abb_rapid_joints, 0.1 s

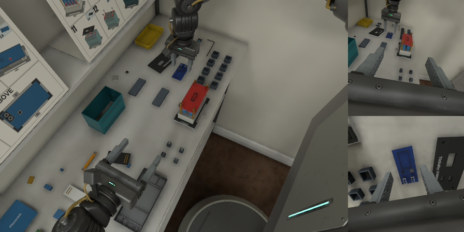R joints 86 36 -118 79 -59 2 -143, 558 -349 888, 0 0 -100, 99 13 0, 54. L joints 60 50 -99 117 0 12 -126, 420 60 1037, 9 -97 -20, -100 -10 0, 82. Torso joints 846. Base. Camera 239 205 1585, 27 -43 -86, -83 -56 2
T_ROB_R: MoveAbsJ [85.5,36.2,-118.2,79.1,-59.1,2.3,-143.0], vmax, fine, tool0;
T_ROB_R: g_MoveTo 54.0;
T_ROB_L: MoveAbsJ [60.0,50.4,-99.5,117.2,0.0,12.2,-126.1], vmax, fine, tool0;
T_ROB_L: g_MoveTo 81.9;
Set_torso [845.8];
Set_base [0.0,0.0,0.0];

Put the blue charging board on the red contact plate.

T_ROB_R: MoveAbsJ [85.4,36.0,-118.2,79.0,-59.0,2.0,-142.9], vmax, fine, tool0;
Set_base [-0.1,0.0,0.0];
